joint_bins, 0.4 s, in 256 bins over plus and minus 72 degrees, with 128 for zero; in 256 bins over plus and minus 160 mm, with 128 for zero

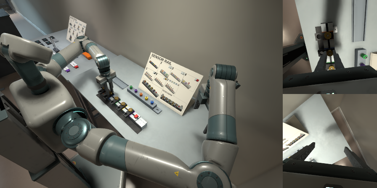R joints 103 70 -78 99 -81 112 -108, 525 -499 244, 0 0 -100, -65 -76 0, 128. L joints 89 33 -86 137 91 -93 -164, 404 111 79, 0 0 -100, 100 3 0, 26. Torso joints 651. Base. Camera 51 -587 814, 49 51 -71, 71 -70 -1

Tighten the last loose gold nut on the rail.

128 128 128 128 128 128 128 255 128 128 128 128 128 128 127 23 128 128 128 128
